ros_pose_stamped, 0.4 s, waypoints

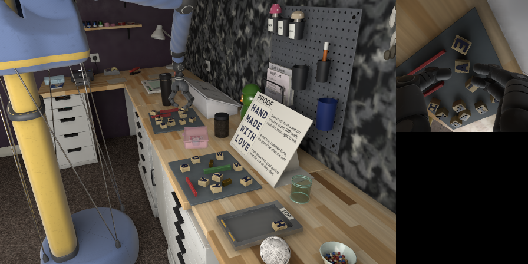R 711 148 792, 0 0 -100, 64 -77 0, 41, tips 0 -32 159, 15 31 160, -15 31 161. Base. Camera -36 -1573 1460, 41 82 -41, 89 -46 -4
pose: {position: {x: 0.7110, y: 0.1482, z: 0.7921}, orientation: {x: -0.940, y: -0.341, z: 0.001, w: 0.000}}
gripper: {position: 0.0408}
thumb: {thumb_x: 0.0000, thumb_y: -0.0323, thumb_z: 0.1586}
index: {index_x: 0.0152, index_y: 0.0313, index_z: 0.1604}
middle: {middle_x: -0.0152, middle_y: 0.0307, middle_z: 0.1606}
base: {forward: 0.0000, left: 0.0000, turn_left: 0.000}

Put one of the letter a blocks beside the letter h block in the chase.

pose: {position: {x: 0.7115, y: 0.1484, z: 0.7851}, orientation: {x: -0.941, y: -0.340, z: 0.000, w: 0.000}}
thumb: {thumb_x: 0.0000, thumb_y: -0.0323, thumb_z: 0.1585}
index: {index_x: 0.0152, index_y: 0.0314, index_z: 0.1603}
middle: {middle_x: -0.0152, middle_y: 0.0308, middle_z: 0.1605}
base: {forward: 0.0003, left: 0.0006, turn_left: 0.001}
